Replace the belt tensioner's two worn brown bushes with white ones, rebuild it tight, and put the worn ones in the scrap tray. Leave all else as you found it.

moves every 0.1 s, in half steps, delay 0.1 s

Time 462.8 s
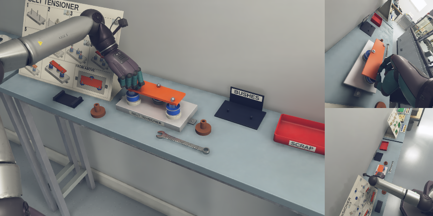C540 R466665482500600500579500438002t517534606i518558608m506545563r490542556l478542551e387608427

hold
hold
R500498500500494500500t501505498i501494497
R500496500500484500500t500501500i500499500
R500496500500462500500t500498500i500502500
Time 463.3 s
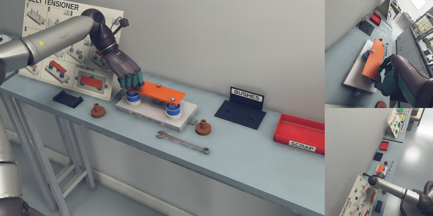C540 R466665482500600500579500438002t517534606i518558608m506545563r490542556l478542551e387608427

R502496499500436500500t500496500i499504500
R501496497500408500500t500495501i499505500
R503496496500384500500t500497500i499505499m500499503r500499502l500499501
R501498497500370500500t501499500i500503499m500500506r500497503l501497503
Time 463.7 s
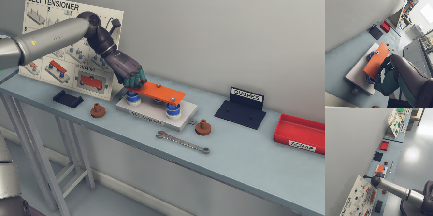C540 R466665482499600500593501462007t516531606i518562609m506545563r490542556l478542551e383602422

R501498497501364497500m500500506r500498506l500499504
R501500497501360497500m500500506l500499503
R501500497502362499500m500499505r500500503l500501504
R501498497504374498500m500499504r500500502l501499504
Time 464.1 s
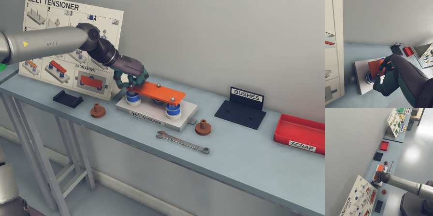C540 R467665482498600499594502533010t517530606i518565608m506544570r490540561l478540555e388584407

R500492500504386498500i500499500m500500502r500500502l501499504
R498490501505396497500m500500501r500500502
R498490501504400498500r500500502
R500490500504400500500
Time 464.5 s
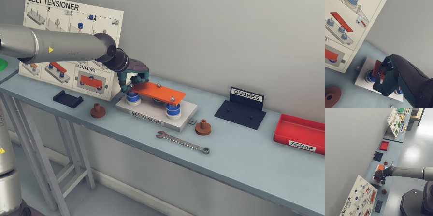C540 R467666482499600498554502584009t517530606i518564608m506543573r490540564l479539559e412572394

R500490500504396500500r500500501e618510471
R501492502504384503500e617526490
R501494502504372503500e614542509
R501494502504364503500
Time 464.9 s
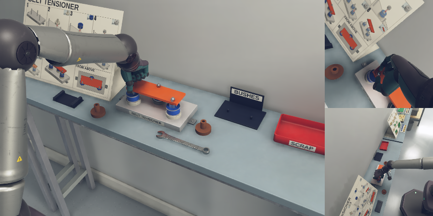C540 R467666483501600498500502600009t517530606i518564608m506543574r490540565l479539560e431572388

R502496499504366503500
R502500499502380504500
R503502496502404504500
R503502496502440504500
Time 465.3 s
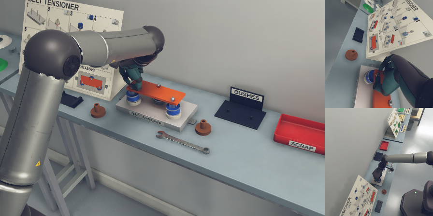C540 R466665483501600500434501575009t517530606i518564608m506543574r490540565l479539560e447581393

hold
hold
hold
hold
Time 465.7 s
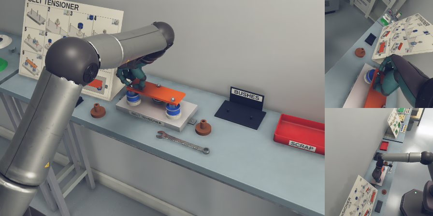C540 R467666483500600501417500556009t517530606i518564608m506543574r490540565l479539560e452586397

R499500498t500503500i500497500
R499500498500504500500t500505500i500495500
R498500496500508500500
R500498496500514500500i501495500
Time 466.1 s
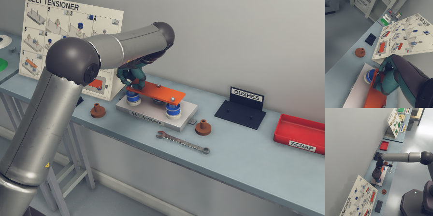C540 R467666483500600500418500557003t517534606i518560608m506543574r490540565l479539560e452586397

R501498497500530500500i501495500
R501498497500554500500t501500499i501497498
R501498497500586500500t502509495i502489493m500500498r500501498l500501498
R502498495500612500500t503517489i504483487m500500497r500500497l501500497
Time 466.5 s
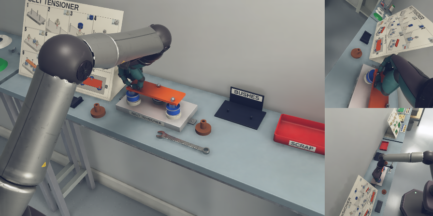C540 R467666483500600500435500576002t518534606i519558608m506543573r490540565l479539559e448581393

R501498493500630500500t503520488i504481487m500500497r500500497l501500497
R499498494500636500500t503521487i505479486m500500497r500500497l501500497
R499498494502628499500t502521487m500500497r500500497
R497500495502616499500m500500497r500500497l500500498
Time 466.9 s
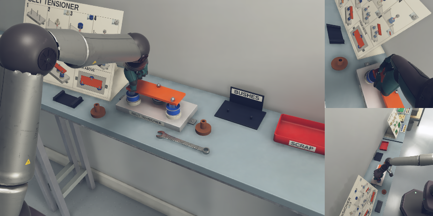C540 R467666483500600499492501600001t518535606i518558608m506543570r490540561l479539556e437574388

R497500495502604499500i505479485m500500497r500500497l500500498e373490529
R498502496502598499500
R498502496500596500500m500500497r500501498l500501498
R498502496499596498500
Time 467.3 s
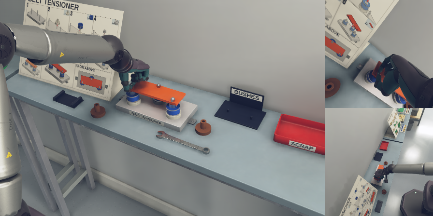C540 R467666482499600500548501588001t516535606i518559608m506543566r490540558l479540553e417571391

R498502496499598498500
R498500496498600496500i505478484m500501498r499501499l500501499
R499500498500594496500
R497500499500586496500
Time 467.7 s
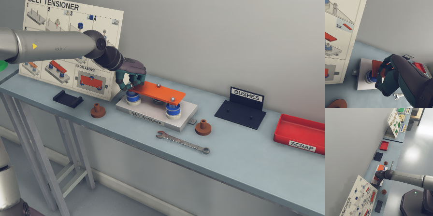C540 R467666482499600500589501546002t514535606i518558608m506544563r490541557l478541552e392580404

R497500499501572497500t507521486m500501500r500502499l500501499
R498500501499560498500
R496500502499546498500
R496500502497534499500t509522485i505480485
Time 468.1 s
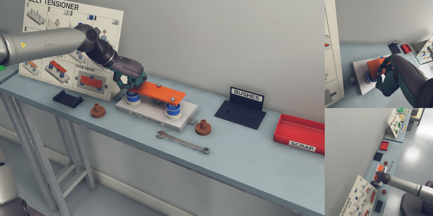C540 R467665482500600501599500514001t513535606i519557608m506545563r490543556l478542551e384588410

R497500504500522500500
hold
R497502504500504500500
hold
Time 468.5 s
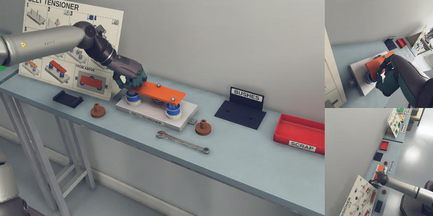C540 R467665481500600501600500502001t512535606i518557608m506545563r490543556l478542551e382592413

hold
R497500504500498500500t507516491i503485491
R497498504500492500500t502505498i501495498
R499492503500468500500t500499500i500501500
R499486503500444500500t500496500i499503500
R500482500498448501500t500494500i499506500m500500501
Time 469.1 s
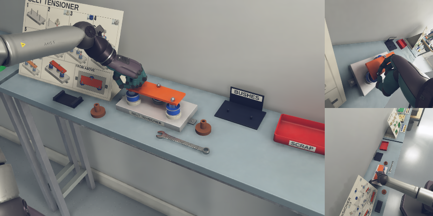C540 R467665482500600500600500507002t512535607i519557608m506545563r490543556l478542551e382591412

R501480497500466500500t502495500i499507500m500499505r500499502l500499501
R499486498t504498500i500504500m500498507r500498506l501498505
R499492498t504500500m500499507r500499504l500498504
Rm500500506r500497504l501498505
